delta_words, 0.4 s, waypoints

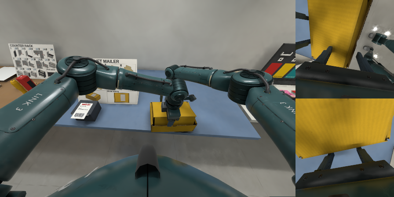R 126 492 465, 0 100 -5, -100 0 -2, 70. L 105 444 315, 0 99 16, 2 16 -99, 76. Base. Head 0 45. Camera 561, 0 71 71, 100 0 0

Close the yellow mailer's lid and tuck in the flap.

R right 0 L down 17 near 5 tipnear 9 open 5 B500500500 E499500
